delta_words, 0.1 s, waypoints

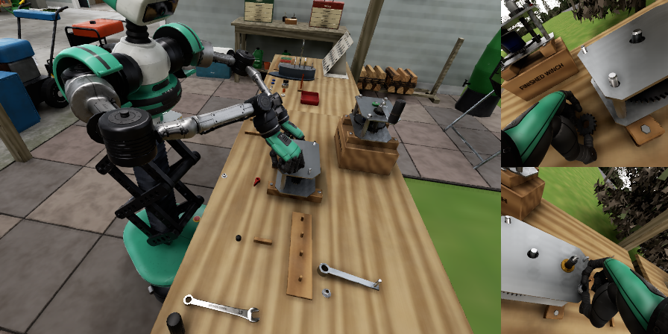R 132 485 597, 0 100 0, 88 0 -47, 2, tips 13 35 106, 24 60 109, 6 44 70, -10 42 63, -22 40 57. L 197 589 838, -4 98 -20, -98 0 19, 30, tips 16 -15 108, 16 -79 108, 6 -43 75, -10 -40 66, -21 -39 60. Base. Camera 1447, 3 62 78, 100 -5 0

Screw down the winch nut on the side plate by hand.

R left 1 ccw 1 close 2t506502498i496495497m500500500r500500500l500500500 L right 0 open 1t500500500i500500500m500500500r500500500l501500500 B500500500
